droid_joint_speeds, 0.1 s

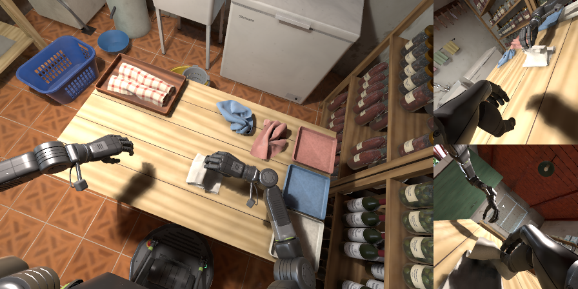R joints 49 32 -55 76 139 -57 -87, 479 -11 81, -1 75 -66, -1 66 75, 0, tips 16 44 122, 21 58 125, 4 58 125, -12 52 122, -27 55 109. L joints 96 89 -104 128 79 -36 7, 390 291 112, 15 -9 -98, -81 56 -17, 36, tips 15 -21 124, 21 -72 125, 4 -73 125, -12 -73 121, -27 -75 109. Torso joints 330. Base. Camera 251 -48 858, 39 5 -92, 34 -93 9

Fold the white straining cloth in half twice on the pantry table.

[-0.11, 0.02, 0.13, -0.13, 0.11, -0.20, -0.16, 1.00, 0.000, 0.000, 0.000, 0.000, 0.000, 0.000, 0.000, 0.000, 0.000, 0.000, 0.000, 0.000, 0.000, 0.000, 0.000, 0.00, 0.00, 0.00, 0.00, 0.00, 0.00, 0.00, 0.62, 0.000, 0.000, 0.000, 0.000, 0.000, 0.000, 0.000, 0.000, 0.000, 0.000, 0.000, 0.000, 0.000, 0.000, 0.000, 0.000, 0.000, 0.000, 0.00]
